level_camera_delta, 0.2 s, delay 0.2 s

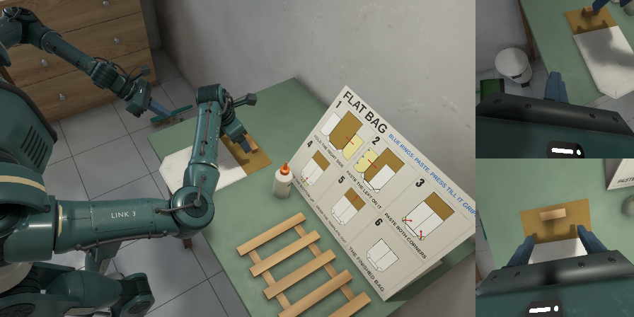R 9 768 676, 31 93 21, 55 1 -84, 85. L -215 780 786, 71 71 0, 0 0 -100, 0. Base. Camera 837, 1 79 62, 100 -1 0

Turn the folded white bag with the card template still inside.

R520506515495506506500 L500500500 B500500500
